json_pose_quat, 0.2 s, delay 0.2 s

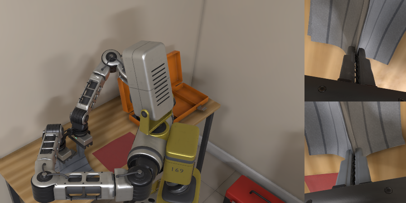R 379 -58 66, 3 6 -100, 87 -49 0, 3. L 427 30 67, -3 -6 -100, -87 48 -1, 4. Base. Camera -92 935 1208, 13 -78 -61, -98 -20 6
{"right": {"position": [0.379, -0.058, 0.066], "rotation": [0.019, -0.862, -0.505, -0.030], "gripper": 0.003}, "left": {"position": [0.427, 0.030, 0.067], "rotation": [0.026, 0.507, -0.861, 0.019], "gripper": 0.004}, "base": [0.000, 0.000, 0.000]}

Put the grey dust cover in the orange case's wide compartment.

{"right": {"position": [0.379, -0.058, 0.112], "rotation": [0.018, -0.862, -0.506, -0.029], "gripper": 0.000}, "left": {"position": [0.427, 0.029, 0.113]}}
